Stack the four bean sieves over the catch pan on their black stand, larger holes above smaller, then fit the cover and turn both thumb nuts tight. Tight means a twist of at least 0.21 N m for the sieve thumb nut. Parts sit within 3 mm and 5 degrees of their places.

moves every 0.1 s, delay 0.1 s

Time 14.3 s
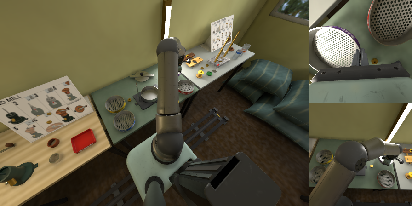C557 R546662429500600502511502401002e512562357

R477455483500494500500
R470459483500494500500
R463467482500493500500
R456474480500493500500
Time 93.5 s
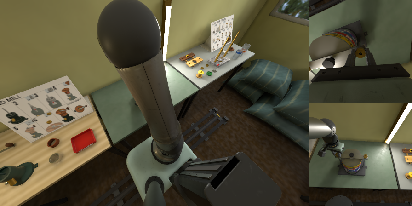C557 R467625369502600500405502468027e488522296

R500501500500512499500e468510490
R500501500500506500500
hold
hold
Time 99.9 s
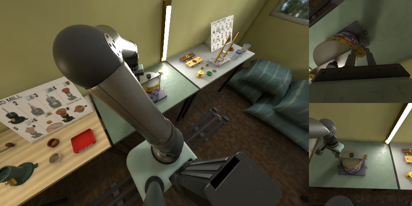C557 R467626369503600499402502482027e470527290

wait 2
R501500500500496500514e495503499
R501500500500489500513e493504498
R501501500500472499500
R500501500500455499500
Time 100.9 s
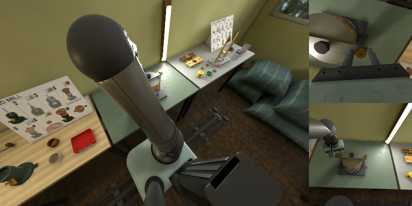C557 R468626370503600502456503410040e479524293

R500500500500445500500
R500500500500445500500
R500500500499445500500
R500500500499446500500
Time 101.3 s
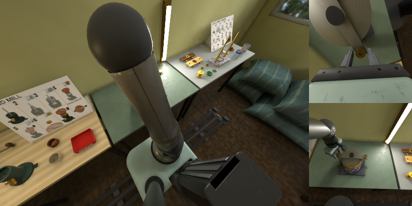C557 R469626370501600503527503404040e485522294

R499500500500446500500
R500500500500445500500
R500500500500445500500
R500500500500445500500
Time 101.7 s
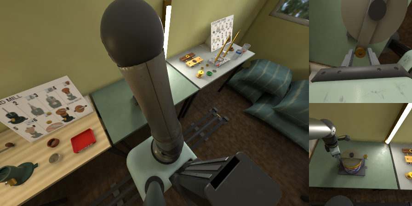C557 R468626372498600502594502465040e490521296

R500500500500445500500
R500500500500446500500
R500499500500446500500
R500499500500445500500
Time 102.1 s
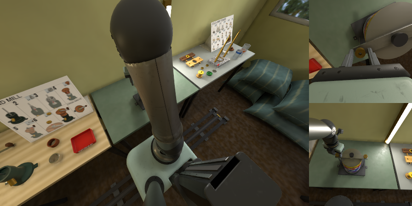C557 R468626372497600501593503537040e493521297

R500500500500445500500
R500500499500445500500
R500500499500445500500
R500500500500445499500
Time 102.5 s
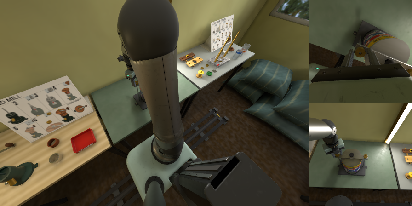C557 R466625371498600498525503597040e496521299

R500500500500445499500
R500500500500445500500
R500500500500445500500e500500501
R500500500500450500460
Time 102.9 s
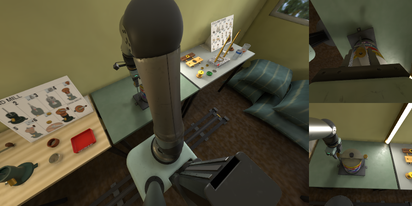C557 R466625370500600497454503589040e497521299

R499500500500472500500
R501500500500499500500
R500500500500526500500
R500500500500546500500
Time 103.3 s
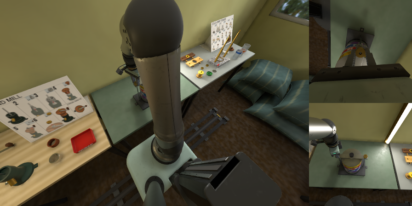C557 R466625370501600497425503566027e497521300

R500500500500554500500
R500500500500555500500
R501500500500555500500
R501500500500555500500
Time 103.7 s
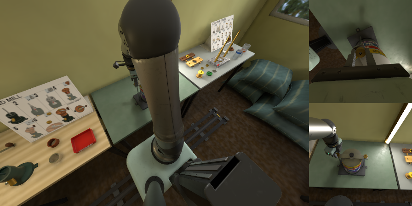C557 R466626371499600497485503599027e495521299

R501500500500555500500
R501500501500555500500
R501501501500555500500
R500501501500555500500e492501497
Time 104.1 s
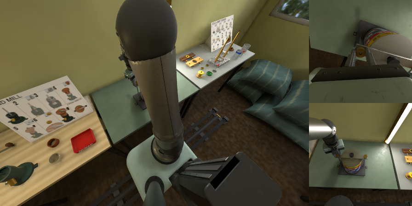C557 R467626372497600499564503577027e494521298

R500500501500554500500
R500500501500555500500
R501500501500555500500
R501500501500555500500
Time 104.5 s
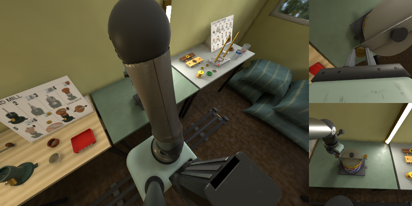C557 R468626372497600501600503504027e491521297

R501500500500555500500
R501500500500555500500e489502496
R501500500500555500500
R501500500500555500500
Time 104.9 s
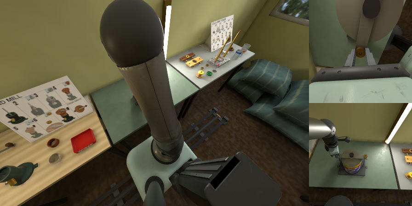C557 R468626371499600503570503429027e488522295

R501500500500555500500
R501500500500555500500
R501500500500555500500
R501500500500555500500
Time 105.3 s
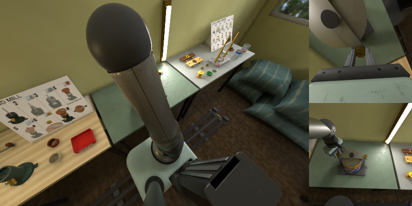C557 R468626370501600503484503401027e482523293

R501501500500555500500e480507494
R501501500500555500500
R501501500500555500500
R501501499499551499500e466515492
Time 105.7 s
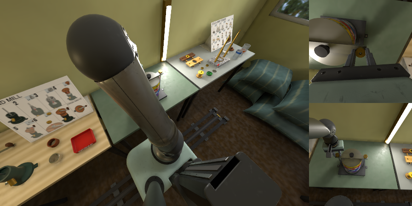C557 R467626369502600501422502437027e475525291

R501500499499532500500
R500500499500511500500e487507497
hold
hold
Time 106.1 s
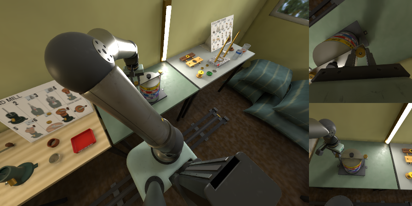C557 R467626369502600499402502482027e466530289

R501501500500496499515
R501501500500490499513
R500501500500472500500
R500500500500454500500
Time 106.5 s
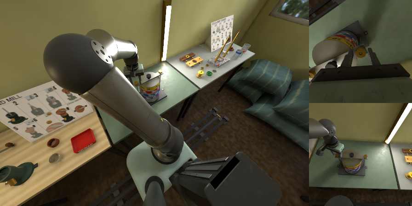C557 R467626369503600500403503475040e466530289

R501499500500446500500
R501500500500445500500
R500500500500446500500
R499500500500445500500
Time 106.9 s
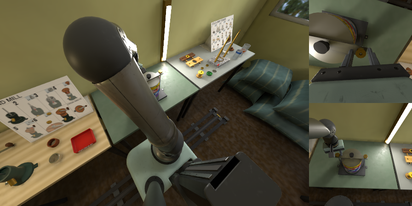C557 R468626370503600502456503410040e478524293

R500500500500445500500
R501500500500446500500
R500499500499446500500
R499500500499445500500
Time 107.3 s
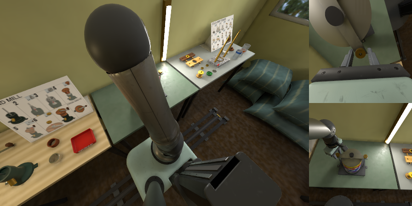C557 R469626370501600503527503404040e484523294

R499500500500445500500
R500499500500445500500
R500500500500445500500
R500500500500445500500
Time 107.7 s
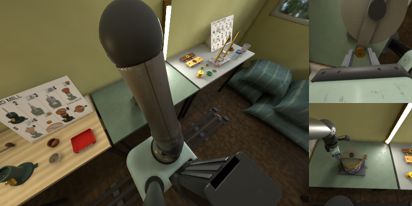C557 R468626371498600502590502456040e489522296

R500500500500446500500
R500500500500446500500
R500500500499445500500
R500500500500445500500
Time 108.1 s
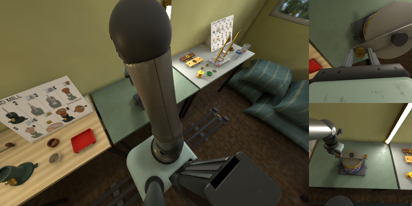C557 R467626372497600500589503546040e493521298

R500500500500445500500e502500501
R500499499500445500500
R500500500500445500500
R501500500500445500500
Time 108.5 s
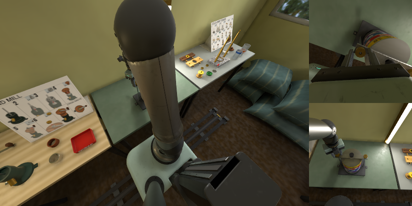C557 R466626371498600498535503594040e494521298

R500500500500445500500
R500500500500445500500
R500500501500445500500
R500500500500450500460
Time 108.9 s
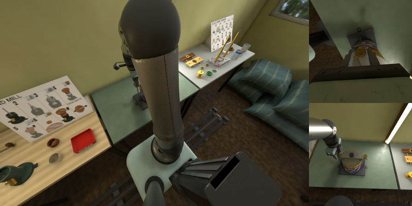C557 R466626370501600497445503583040e496521300

R500500500500472500500
R500500499500498500500
R500500499500524500500
R500501499500543500500
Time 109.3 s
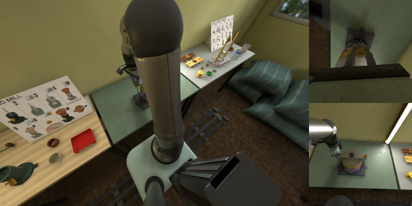C557 R466626370501600497424503565027e497521300

R500501500500551500500
R500500500500552500500
R500500500500552500500
R500501500500551500500e493500497
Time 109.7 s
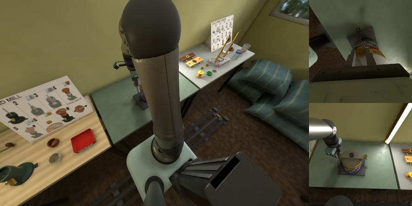C557 R466626371499600497480503598027e496521299

R500500500500551500500
R500500501500551500500
R500500501500551500500
R500500501500551500500
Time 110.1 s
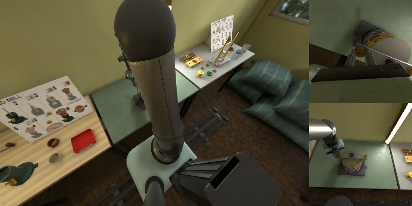C557 R467626372498600498554503584027e493521298

R500500501500552500500
R500500501500552500500
R500500502500551500500
R501500502500551500500e490502497
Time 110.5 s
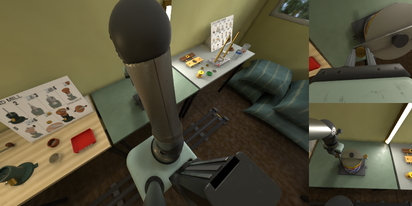C557 R468626372497600501599503512027e491521297

R501500502500551500500
R501500501500551500500
R501500501500552500500
R502500501500552500500
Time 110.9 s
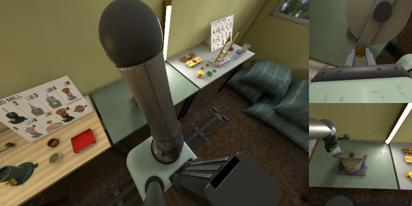C557 R468626371498600502585503447027e488522296

R502500501500552500500
R502499501500552499500
R502500501500552499500e485504495
R502500500500551500500
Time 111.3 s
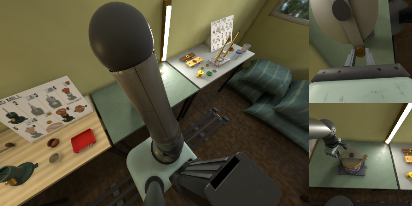C557 R468626370500600503523503403027e484523294

R502500500500544500500
R502500500500535499500
R502500500500525499500
R502500500500517499500
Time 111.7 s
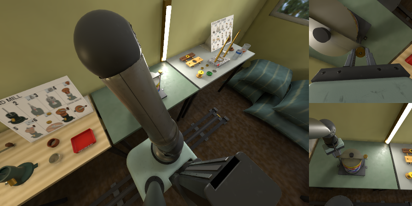C557 R468626370502600502456503410027e478524292

R502500500500509499500
hold
hold
R501500500500501500517
